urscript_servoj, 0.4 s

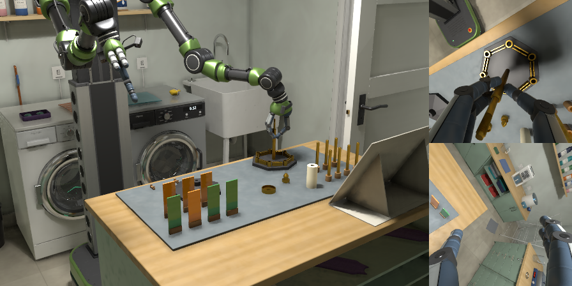R joints 2 51 74 15 -107 23, 846 -223 1328, 80 -4 -59, 53 -41 74, 126, tips 0 -75 146, 12 74 147, -12 74 147. L joints 25 33 56 -17 -66 -141, 616 487 986, -10 -18 -98, 48 85 -21, 1, tips 0 14 144, 12 -7 146, -12 -3 145. Torso joints 821. Base. Camera 2022 -680 1573, -80 50 -32, 53 85 -2
servoj([0.0395, 0.8818, 1.2881, 0.2630, -1.8757, 0.4024]) # right
rq_move(0) # right
set_thumb([0.000, -0.075, 0.146]) # right
set_index([0.012, 0.074, 0.147]) # right
set_middle([-0.012, 0.074, 0.147]) # right
servoj([0.4398, 0.5690, 0.9788, -0.3016, -1.1519, -2.4583]) # left
rq_move(252) # left
set_thumb([0.000, 0.014, 0.144]) # left
set_index([0.012, -0.007, 0.146]) # left
set_middle([-0.012, -0.003, 0.145]) # left
set_torso([0.821])
set_base([0.000, 0.000, 0.0000])

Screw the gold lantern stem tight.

servoj([0.0391, 0.8817, 1.2875, 0.2617, -1.8751, 0.4020]) # right
servoj([0.4364, 0.5748, 0.9712, -0.3523, -1.1976, -2.3156]) # left
rq_move(230) # left
set_thumb([0.000, 0.019, 0.145]) # left
set_index([0.012, -0.013, 0.146]) # left
set_middle([-0.012, -0.009, 0.146]) # left
set_base([0.000, 0.000, 0.0002])
